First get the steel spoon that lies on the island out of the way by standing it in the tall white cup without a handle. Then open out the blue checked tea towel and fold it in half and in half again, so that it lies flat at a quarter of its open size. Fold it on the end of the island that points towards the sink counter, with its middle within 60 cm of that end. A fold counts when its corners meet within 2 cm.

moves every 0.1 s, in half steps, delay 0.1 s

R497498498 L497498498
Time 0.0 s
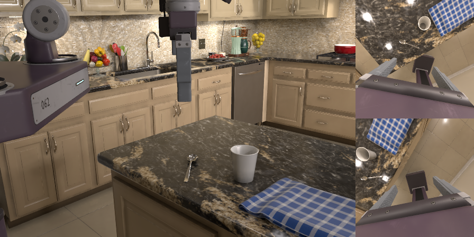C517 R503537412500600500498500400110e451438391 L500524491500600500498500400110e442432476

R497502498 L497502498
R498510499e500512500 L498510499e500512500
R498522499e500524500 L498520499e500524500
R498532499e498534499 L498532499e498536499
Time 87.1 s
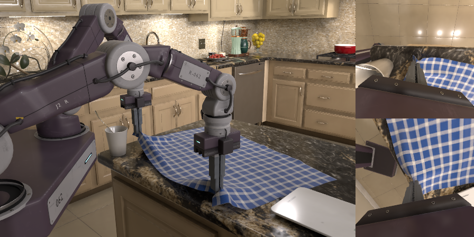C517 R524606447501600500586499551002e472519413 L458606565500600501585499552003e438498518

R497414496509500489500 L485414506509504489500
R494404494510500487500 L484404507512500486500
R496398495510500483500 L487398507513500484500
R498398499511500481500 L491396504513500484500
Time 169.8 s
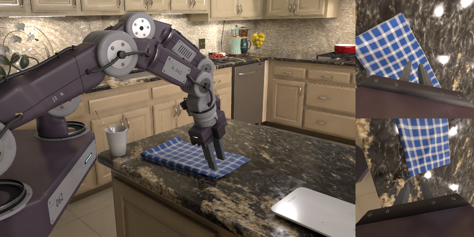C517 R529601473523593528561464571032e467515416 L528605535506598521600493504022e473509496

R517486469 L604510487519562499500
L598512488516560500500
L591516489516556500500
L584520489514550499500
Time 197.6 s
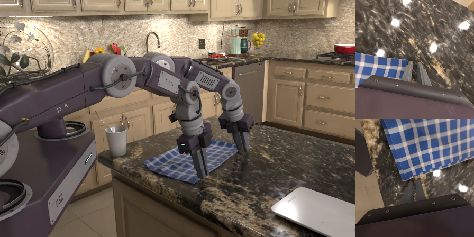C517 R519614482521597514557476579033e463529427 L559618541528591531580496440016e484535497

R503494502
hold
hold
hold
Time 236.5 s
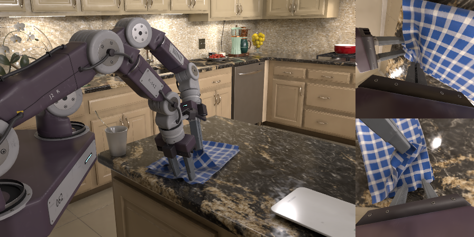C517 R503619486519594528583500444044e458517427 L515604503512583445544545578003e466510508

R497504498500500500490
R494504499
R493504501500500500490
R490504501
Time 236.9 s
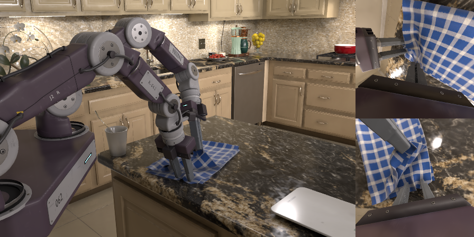C517 R503619486519594529583500444024e457517427 L515604503512583445544545578003e466510508

R490504501500500500492
R490504501
R490504501498500499493
R490504501
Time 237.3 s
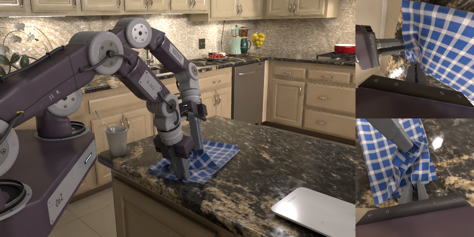C517 R502619487519594529583500444009e457517427 L515604503512583445544545578003e466510508

R493504501499500502495
R493504501499500502495
hold
R494504499500500500500
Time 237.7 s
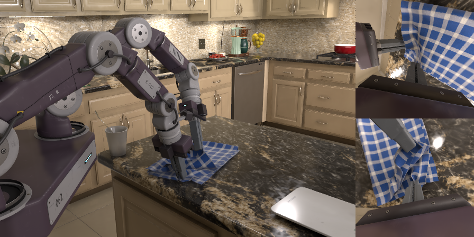C517 R501619488519594528583500444003e456517428 L515604503512583445544545578003e466510508

hold
hold
hold
hold
R496494500
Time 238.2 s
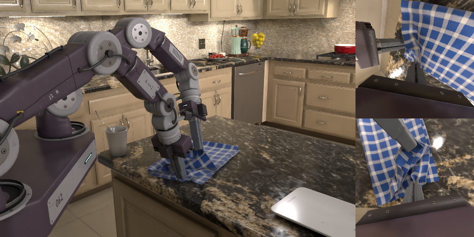C517 R501619488519594528583500444003e456517428 L515604503512583445544545578003e466510508

R496482503
R499470506
R498462508
R497460510
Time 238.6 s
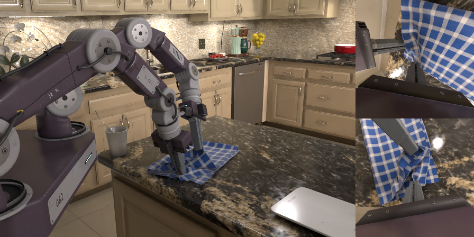C517 R500614489519594528583500444003e455515427 L515604503512583445544545577003e466510508

R496462511
R496476507
hold
hold
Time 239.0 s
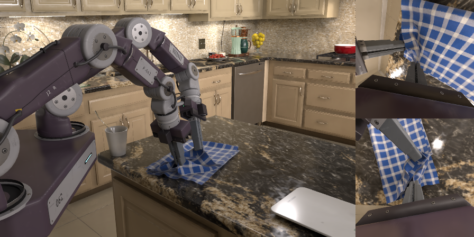C517 R500609491519594528583500444003e454513427 L515604503512583445544545577003e466510508

hold
hold
R497486496
R496476495
R496480495
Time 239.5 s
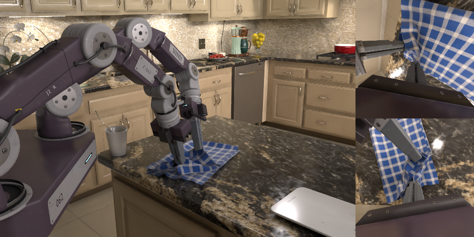C517 R500607491519594528583500444003e454512426 L515604503512583445544545577003e466510508

hold
hold
hold
hold
hold
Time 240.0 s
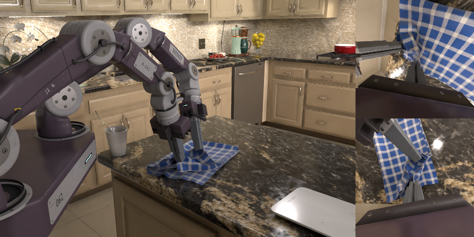C517 R500606491519594528583500444003e453511426 L515604503512583445544545577003e466510508

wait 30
R499508490
R499518481
R497522480
R494520485
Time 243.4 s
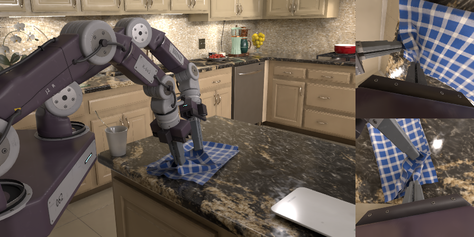C517 R500609488519594528583500444003e454511426 L515604503512583445544545577003e466510508

R490520494
R487520499
R485524503
R486524504
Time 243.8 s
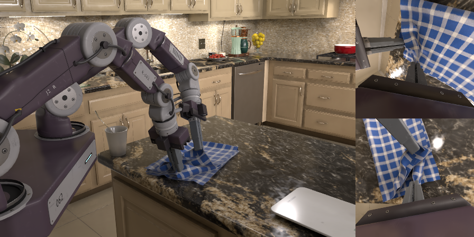C517 R498614488519594528583500444003e454513427 L515604503512583445544545577003e466510508

R487522502
R491520500
hold
R497502498
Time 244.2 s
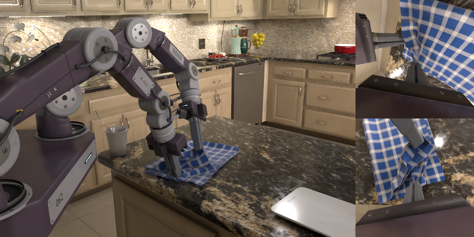C517 R497619489519594528583500444003e454515428 L515604503512583445544545577003e466510508

hold
hold
R500500491
R503500483
R507500479
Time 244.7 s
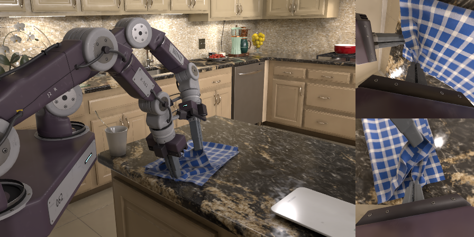C517 R497619487519594528583500444003e454515428 L515604503512583445544545577003e466510508

R511502481
R510504483
R509506484500500500510
R510506485
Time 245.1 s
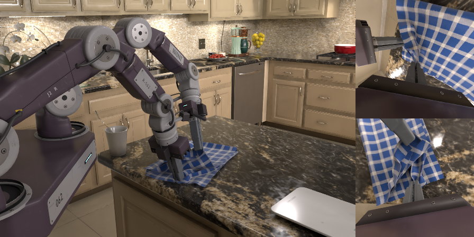C517 R499619484519594529583500444003e456514426 L515604503512583445544545578003e466510508

R510506485500500500523
R511504488
R511504488500500500514
R511504488
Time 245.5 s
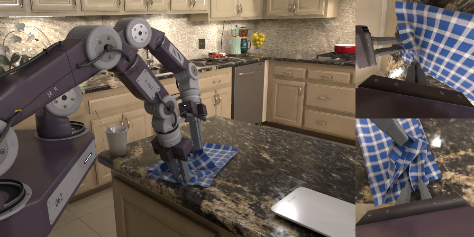C517 R502619482519594529583500444039e457514425 L515604503512583445544545577003e466510508

R510504487498500499512
R510504487
R509504489
R507504492
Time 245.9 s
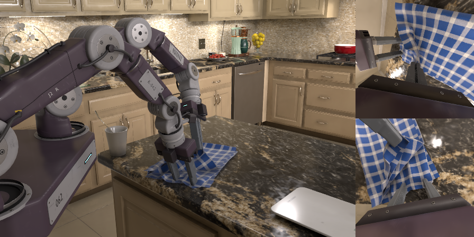C517 R504619480519594529583500444051e458514424 L515604503512583445544545577003e466510508

hold
hold
R500504496
R500504496499500502500
R500502496504502509500
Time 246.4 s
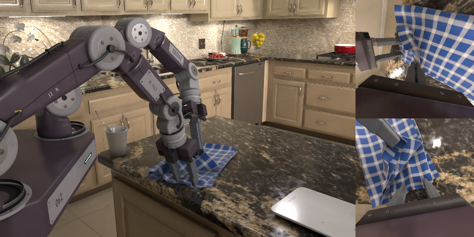C517 R504619480518594529583501444051e459514424 L515604503512583445544545577003e466510508

R500500496508500514500
R506500494508496511500
R512502491504492505500
R516502488502490501500
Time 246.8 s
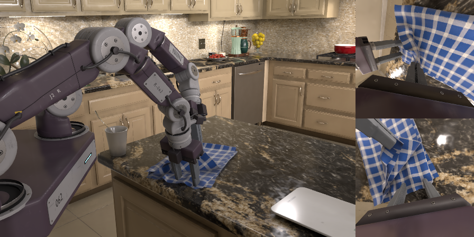C517 R506619479512594533584508446051e462515421 L515604503512583445544545578003e466510508

R516502488502492501500
R509504491500494500500
hold
hold
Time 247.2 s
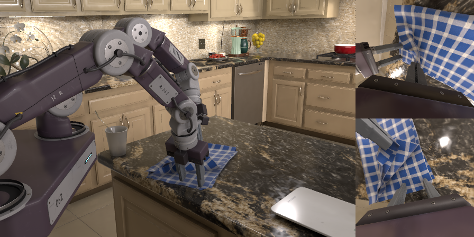C517 R508619478511594533586508450051e464516420 L515604503512583445544545578003e466510508

hold
R498494499
R499484497501502503489
R503482495497510505500
R507486492493520508500
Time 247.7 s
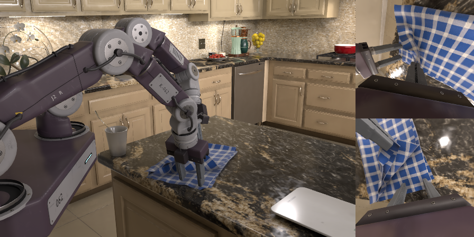C517 R509617477510594533586509449051e464515420 L515604503512583445544545577003e466510508

R510490490491530511500
R514494487488536514500
R515498485487540516500
R515502485487540516500
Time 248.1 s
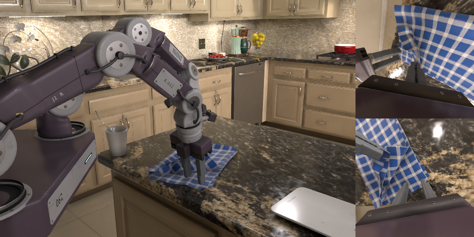C517 R511615475508597524571511430040e465520421 L515604503512583445544545578003e466510508

R515504485485540515500
R512504486486538513500
R510508490489532512500
R508510490492524510500
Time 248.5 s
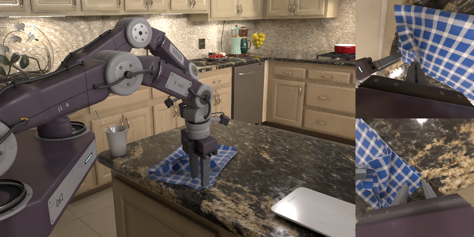C517 R515616473502599512547510412040e468532424 L515604503512583445544545578003e466510508

R502508492495514504500
hold
hold
R490504501
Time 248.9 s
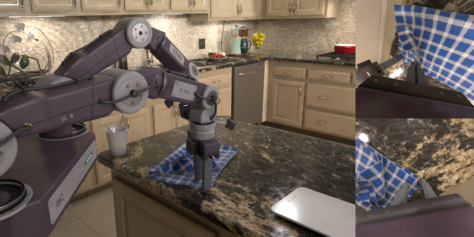C517 R516618472500600509538508408040e469537424 L515604503512583445544545577003e466510508

R485510503
R486508504
R493502505
R494500506
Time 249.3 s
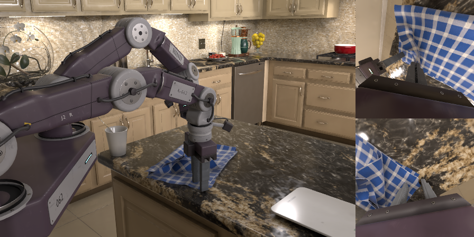C517 R514620473500600509539508408040e468536425 L515604503512583445544545577003e466510508

R494500506
R494496506
R494494503
R495492502
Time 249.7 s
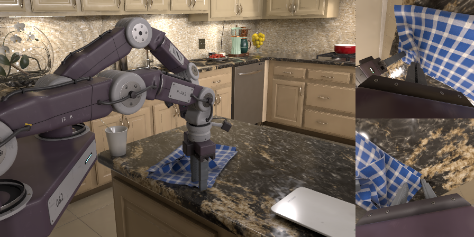C517 R513619475500600509539508408040e468538426 L515604503512583445544545578003e466510508

R496490500
R496488500
R495486502
R496486503
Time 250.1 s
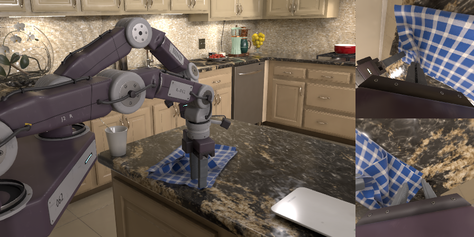C517 R513618476500600509539508408040e468537426 L515604503512583445544545577003e466510508

R496486503
R496490500
hold
hold
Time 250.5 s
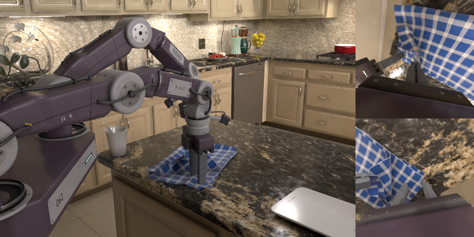C517 R513615477500600509539508408040e467537426 L515604503512583445544545577003e466510508

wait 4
R497498496
hold
hold
hold
R497494494500484500500
R499492490498466499500
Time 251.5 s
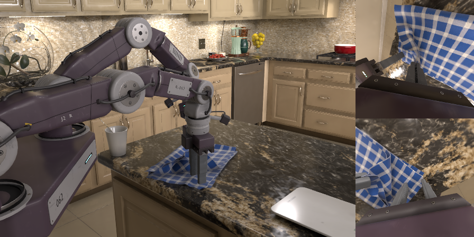C517 R513615476500600509543508410040e467537426 L515604503512583445544545577003e466510508

R501492487497454496500
R502494485497444496500
R502496485496434495500
R503500483497428494500
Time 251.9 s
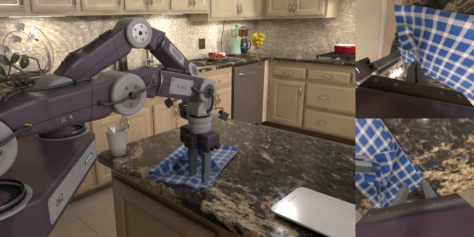C517 R514614474499600506575505434040e468539426 L515604503512583445544545578003e466510508

R503500483497426494500
R503500481497424494500
R503502481494424494500
R504504484494426494500
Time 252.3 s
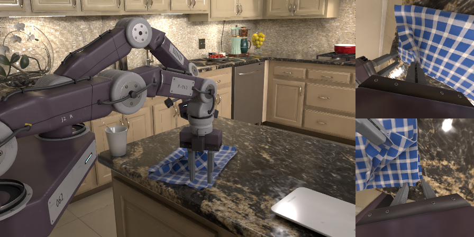C517 R515615471501600503599500484040e468538425 L515604503512583445544545577003e466510508

R503506486496432495500
R503506486498438495500
R502506488498448495500
R500508488497460496500
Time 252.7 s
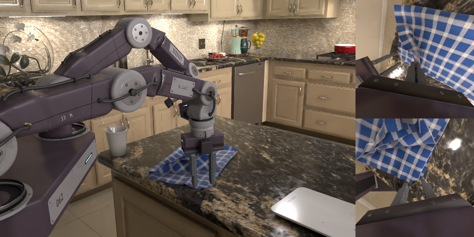C517 R516617468503600502595497530040e468535424 L515604503512583445544545577003e466510508

R499504493498478499500
hold
hold
R497498498501500498500
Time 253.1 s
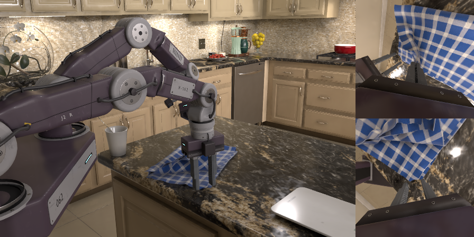C517 R517617468503600501592497539040e469536424 L515604503512583445544545577003e466510508

hold
hold
R499506493
R501514489
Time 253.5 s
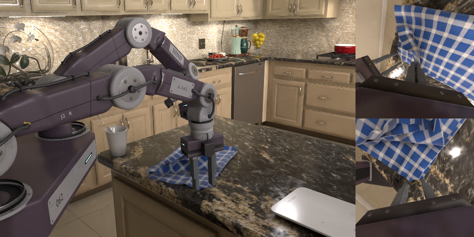C517 R517618468504600502592496539040e468535424 L515604503512583445544545577003e466510508

R500514491
R498508495
hold
R498500499
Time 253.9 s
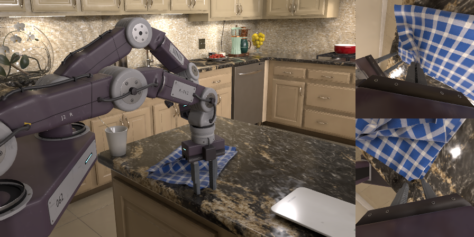C517 R517620467503600502592496539040e469535424 L515604503512583445544545577003e466510508

hold
R497498498501500498494
hold
R497498498500500500500
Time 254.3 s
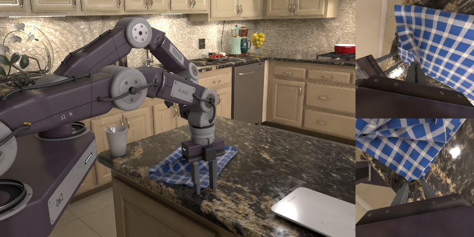C517 R517620467504600502592495539034e469534424 L515604503512583445544545577003e466510508

hold
R497498496500500500495
R497498496
R497498498500500500495
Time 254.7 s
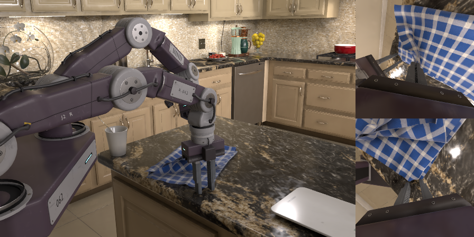C517 R517620467504600502592496539029e469535424 L515604503512583445544545577003e466510508

hold
hold
hold
R498496499
R498492499
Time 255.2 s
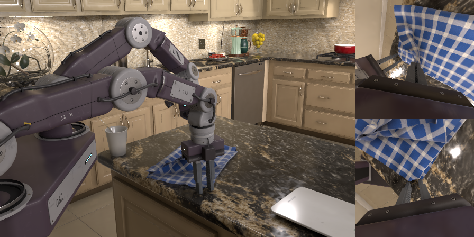C517 R517620467504600502592496539024e469535424 L515604503512583445544545577003e466510508

R496488500
R496484500
R495484502
R495482504
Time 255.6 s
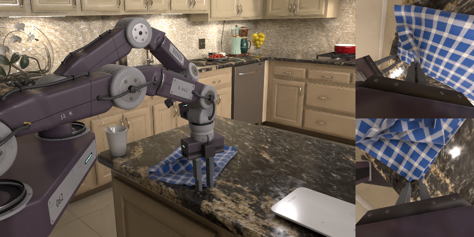C517 R517618468504600502592496539024e468534424 L515604503512583445544545577003e466510508

R496484503
hold
hold
hold
R497502498
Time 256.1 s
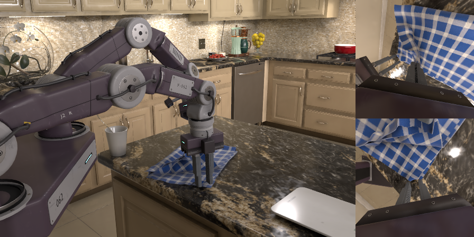C517 R517616468504600502592496539024e468534424 L515604503512583445544545577003e466510508

R496504500
R495504502
R495502504
R494502506
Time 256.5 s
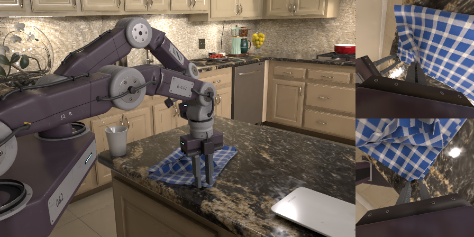C517 R516617469504600502592496539024e468536425 L515604503512583445544545578003e466510508

R493500505
R493500505
R494500506
R495500504
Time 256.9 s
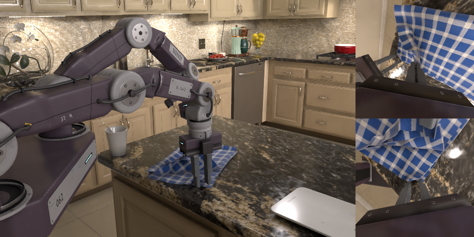C517 R516617471504600502592496539024e468538426 L515604503512583445544545578003e466510508

hold
hold
hold
R499496490
R501496487
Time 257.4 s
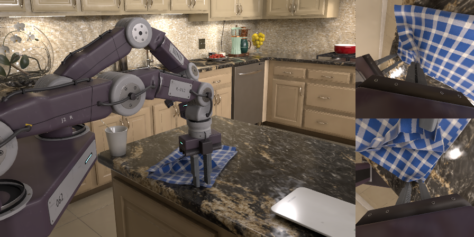C517 R516618471504600502592496539024e468538426 L515604503512583445544545577003e466510508

R502498485
R502504485
R502506488
R501508489500500500514
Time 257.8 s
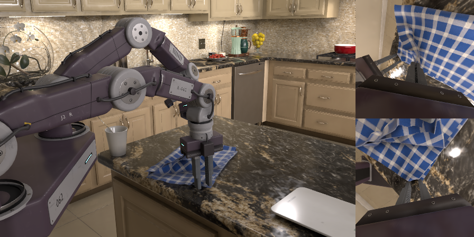C517 R517618468504600502592496539024e468536425 L515604503512583445544545577003e466510508

R500504491
R499496493500500500520
R498486495
R498480492
